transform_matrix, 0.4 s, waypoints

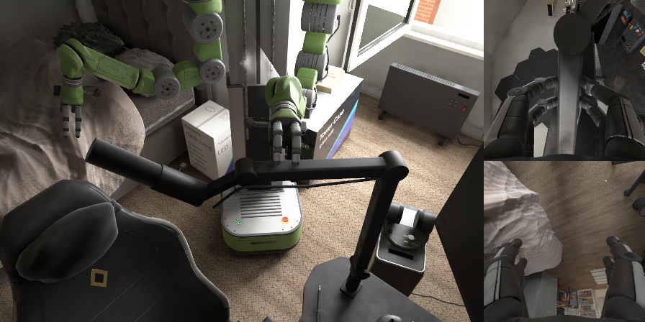R 259 -688 1110, 14 -37 -92, 93 36 0, 126, tips 18 -74 147, 18 74 147, -18 74 147, -18 -74 147. L 771 -14 1363, 99 -12 1, 0 -5 -100, 27, tips 19 28 147, 18 -15 144, -18 -15 144, -18 28 147. Camera 1249 -104 1879, -70 1 -72, 5 100 -4
right matrix: -0.336 0.931 0.141 0.259 0.857 0.364 -0.366 -0.688 -0.392 -0.002 -0.920 1.110; gripper: 0.126; thumb: 0.018 -0.074 0.147; index: 0.018 0.074 0.147; middle: -0.018 0.074 0.147; ring: -0.018 -0.074 0.147
left matrix: -0.116 -0.001 0.993 0.771 -0.992 -0.052 -0.116 -0.014 0.051 -0.999 0.005 1.363; gripper: 0.027; thumb: 0.019 0.028 0.147; index: 0.018 -0.015 0.144; middle: -0.018 -0.015 0.144; ring: -0.018 0.028 0.147

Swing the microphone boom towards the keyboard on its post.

right matrix: -0.335 0.932 0.142 0.257 0.857 0.364 -0.365 -0.689 -0.392 -0.001 -0.920 1.110
left matrix: -0.073 0.001 0.997 0.779 -0.996 -0.051 -0.073 -0.015 0.050 -0.999 0.004 1.364; gripper: 0.013; thumb: 0.018 -0.001 0.136; index: 0.018 0.012 0.130; middle: -0.018 0.012 0.130; ring: -0.018 -0.013 0.128
